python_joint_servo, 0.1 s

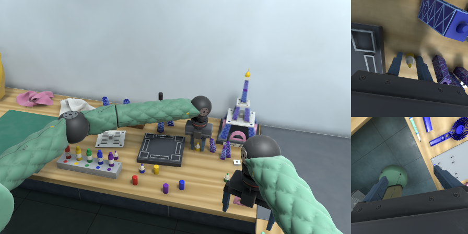R joints -3 115 19 125 -61 87 -141, 536 -442 1049, 0 0 -100, 0 -100 0, 110. L joints 90 4 -90 50 -90 89 -119, 998 -89 816, 0 0 -100, 27 -96 0, 34. Torso joints 480. Base. Camera -110 -560 1767, 74 39 -55, 48 -87 3
right.servo_j([-0.053, 2.007, 0.330, 2.181, -1.070, 1.524, -2.457])
right.gripper.move(0.110)
left.servo_j([1.577, 0.075, -1.578, 0.870, -1.567, 1.560, -2.070])
left.gripper.move(0.034)
torso.move(0.480)
base.move(0.000, 0.000, 0.000)

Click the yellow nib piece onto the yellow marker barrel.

right.servo_j([-0.054, 2.007, 0.330, 2.181, -1.070, 1.524, -2.458])
left.servo_j([1.577, 0.073, -1.578, 0.867, -1.566, 1.560, -2.071])
left.gripper.move(0.000)
